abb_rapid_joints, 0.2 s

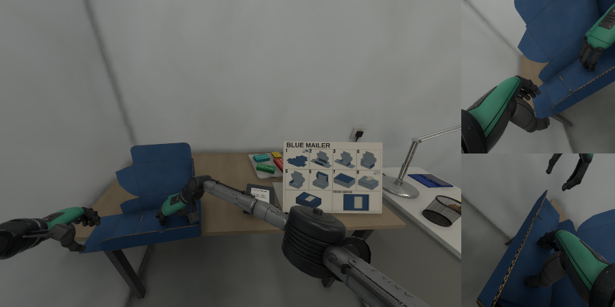R joints 73 -2 -76 48 86 -51 -57, 563 154 768, 16 3 -99, -4 100 2, 76, tips 15 1 124, 21 92 126, 4 92 125, -12 93 122, -28 94 107. L joints -2 39 19 124 39 -72 12, 470 371 857, 14 -3 -99, -99 -6 -14, 56, tips 15 -11 124, 21 -82 126, 4 -82 125, -13 -83 122, -28 -85 109. Torso joints 215. Base. Camera 160 -11 1290, 86 -9 -50, -9 -100 1
T_ROB_R: MoveAbsJ [73.4,-2.3,-76.3,47.9,86.4,-51.4,-56.8], vmax, fine, tool0;
T_ROB_R: g_MoveTo 75.8;
T_ROB_R: Set_thumb [14.7,0.9,124.2];
T_ROB_R: Set_index [20.9,91.8,126.1];
T_ROB_R: Set_middle [4.3,91.7,125.1];
T_ROB_R: Set_ring [-12.5,92.7,121.8];
T_ROB_R: Set_little [-27.9,94.1,107.4];
T_ROB_L: MoveAbsJ [-2.3,38.5,19.4,123.9,38.6,-71.8,12.0], vmax, fine, tool0;
T_ROB_L: g_MoveTo 55.9;
T_ROB_L: Set_thumb [15.1,-11.3,124.4];
T_ROB_L: Set_index [20.6,-82.3,125.7];
T_ROB_L: Set_middle [3.8,-82.1,125.3];
T_ROB_L: Set_ring [-12.6,-83.0,121.6];
T_ROB_L: Set_little [-27.6,-85.0,109.1];
Set_torso [215.4];
Set_base [0.0,0.0,0.0];

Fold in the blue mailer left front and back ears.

T_ROB_R: MoveAbsJ [72.4,-3.9,-76.3,44.4,86.8,-50.7,-59.0], vmax, fine, tool0;
T_ROB_R: g_MoveTo 60.8;
T_ROB_R: Set_thumb [17.6,7.4,125.1];
T_ROB_R: Set_index [21.0,96.6,125.5];
T_ROB_R: Set_middle [4.3,91.9,125.1];
T_ROB_R: Set_ring [-12.4,92.5,121.8];
T_ROB_R: Set_little [-27.9,94.2,107.4];
T_ROB_L: MoveAbsJ [-1.5,35.3,16.3,122.6,30.5,-70.5,18.5], vmax, fine, tool0;
T_ROB_L: g_MoveTo 56.0;
T_ROB_L: Set_thumb [15.3,-10.8,124.4];
T_ROB_L: Set_middle [3.5,-82.3,125.4];
T_ROB_L: Set_ring [-12.7,-83.2,121.6];
Set_torso [214.5];
